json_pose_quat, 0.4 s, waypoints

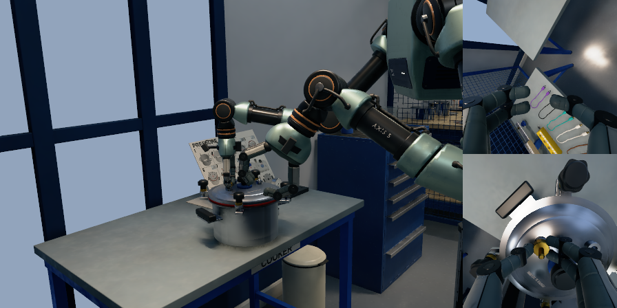R 598 -188 198, 0 0 -100, 11 -99 0, 16, tips 0 -17 146, 12 17 147, -12 16 147. L 438 282 319, 58 0 -81, -81 0 -58, 25, tips 0 22 130, 12 -20 131, -12 -20 130. Base. Camera 322 1064 556, 20 -96 -20, -98 -20 -4
{"right": {"position": [0.598, -0.188, 0.198], "rotation": [0.001, 0.998, 0.056, -0.002], "gripper": 0.016, "thumb": [0.000, -0.017, 0.146], "index": [0.012, 0.017, 0.147], "middle": [-0.012, 0.016, 0.147]}, "left": {"position": [0.438, 0.282, 0.319], "rotation": [0.215, -0.673, 0.674, -0.217], "gripper": 0.025, "thumb": [0.000, 0.022, 0.130], "index": [0.012, -0.020, 0.131], "middle": [-0.012, -0.020, 0.130]}, "base": [0.000, 0.000, 0.000]}

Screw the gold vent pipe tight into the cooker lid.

{"right": {"position": [0.598, -0.189, 0.199], "rotation": [0.002, 0.978, 0.210, -0.001], "gripper": 0.018, "thumb": [0.000, -0.019, 0.146], "index": [0.012, 0.018, 0.147], "middle": [-0.012, 0.017, 0.147]}, "left": {"index": [0.012, -0.021, 0.130]}}
